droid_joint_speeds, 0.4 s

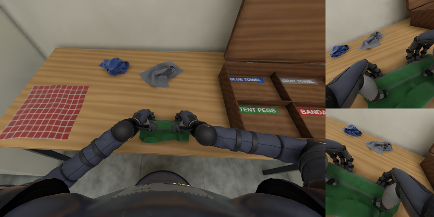R joints 33 45 -80 126 -1 -67 96, 403 -73 22, 9 32 -94, 100 -4 8, 38, tips 15 16 124, 21 68 125, 4 72 125, -13 69 122, -28 66 110. L joints 5 30 -45 124 3 -65 60, 410 54 21, 6 -33 -94, -100 4 -7, 40, tips 15 -14 125, 21 -67 125, 4 -72 126, -13 -68 121, -28 -65 110. Torso joints 724. Base. Head 0 58. Camera 118 0 621, 53 0 -85, 0 -100 0

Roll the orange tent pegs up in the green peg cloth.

[0.00, 0.00, 0.00, 0.00, 0.00, 0.00, 0.00, 0.76, 0.000, 0.000, 0.000, 0.000, 0.000, 0.000, 0.000, 0.000, 0.000, 0.000, 0.000, 0.000, 0.000, 0.000, 0.000, 0.00, 0.00, 0.00, 0.00, 0.00, 0.00, 0.00, 0.73, 0.000, 0.000, 0.000, 0.000, 0.000, 0.000, 0.000, 0.000, 0.000, 0.000, 0.000, 0.000, 0.000, 0.000, 0.000, 0.000, 0.000, 0.000, 0.000, 0.00, 0.00]
